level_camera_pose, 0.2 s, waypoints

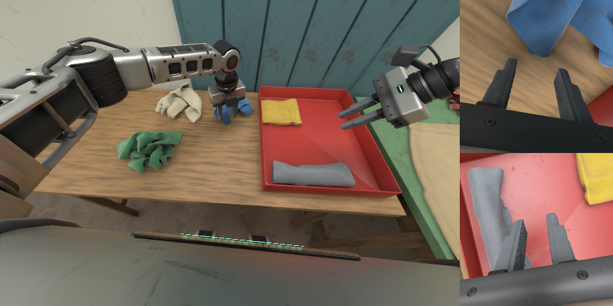R 298 288 281, -49 85 18, 10 -16 98, 24. L -8 413 428, 2 100 2, 93 -2 35, 44. Base. Head 5 58. Camera 1268, 0 85 53, 100 0 0
R574572320451585518510484598024 L498603357502600502593498535044 B500500500 E500500

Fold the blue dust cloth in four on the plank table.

L498607357500600500590500544044
